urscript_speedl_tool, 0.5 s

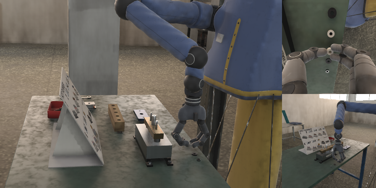R 230 587 1280, 4 100 0, 98 -4 20, 8, tips 0 -17 158, 15 14 160, -15 14 160. Base. Camera 604, 2 29 96, 100 -5 0

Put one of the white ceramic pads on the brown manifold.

speedl(in_tool([-0.002, 0.000, -0.011, 0.00, 0.00, 0.00]), a=5)
rq_move(255)
set_thumb([0.000, 0.000, 0.000])
set_index([0.000, -0.003, 0.000])
set_middle([0.000, 0.000, 0.000])
set_base([0.000, 0.000, 0.000])
